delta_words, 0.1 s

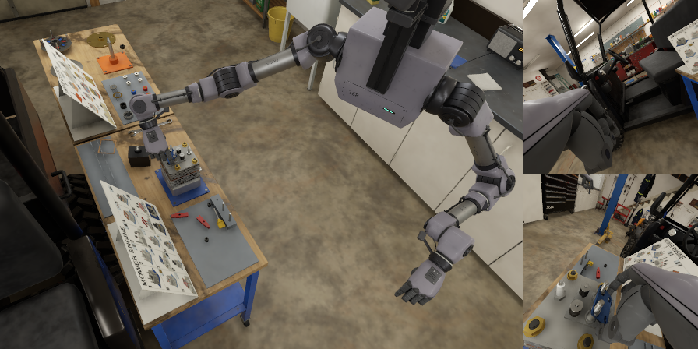R -268 1078 910, 16 98 8, 39 1 -92, 31, tips 15 15 124, 23 78 125, 5 44 70, -11 40 62, -27 38 56. L 503 1020 380, -30 94 -18, 62 34 71, 0, tips 21 -44 80, 20 -47 125, 5 -44 74, -11 -40 66, -27 -37 60. Base. Camera 1256, 7 78 62, 100 -9 0

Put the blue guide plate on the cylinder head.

R left 1 away 1 cw 1 tipleft 1 close 15t500503500i500496500m500500499r500501500l500501499 L right 0t500499500i500500500m500500500r500500500l500500500 B500500500
